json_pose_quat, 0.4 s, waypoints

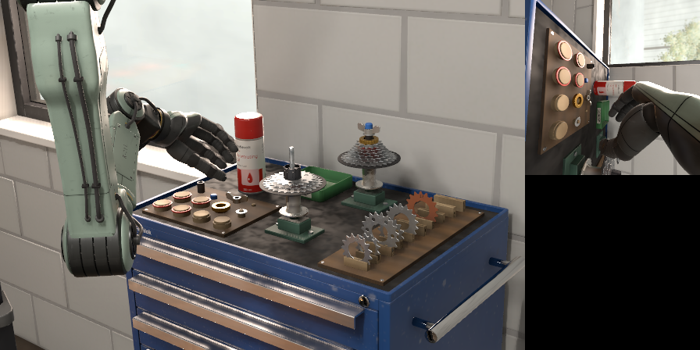R 444 372 117, 68 -32 -66, 50 86 9, 49, tips 20 23 148, 27 91 150, 5 92 150, -16 94 145. Base. Camera -190 -1109 656, 42 85 -33, 89 -46 -5
{"arm": {"position": [0.444, 0.372, 0.117], "rotation": [0.406, 0.252, 0.876, -0.066], "gripper": 0.049, "thumb": [0.020, 0.023, 0.148], "index": [0.027, 0.091, 0.150], "middle": [0.005, 0.092, 0.150], "ring": [-0.016, 0.094, 0.145]}, "base": [0.000, 0.000, 0.000]}

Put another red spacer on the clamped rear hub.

{"arm": {"position": [0.395, 0.445, 0.064], "rotation": [0.388, 0.236, 0.890, -0.043], "gripper": 0.054, "thumb": [0.019, 0.020, 0.149], "index": [0.027, 0.092, 0.150], "ring": [-0.016, 0.093, 0.145]}}
